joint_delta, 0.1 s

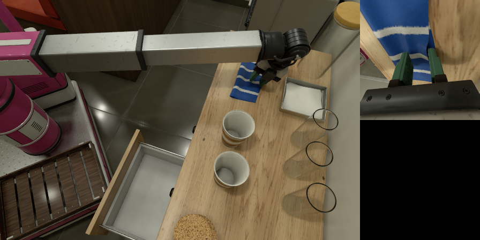R joints -63 94 280 316 6 -109 111, 410 981 827, -20 -19 -96, 69 67 -27, 30. Camera 744 506 1467, -42 20 -89, 43 90 0

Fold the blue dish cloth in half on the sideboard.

R501504503503498505498500
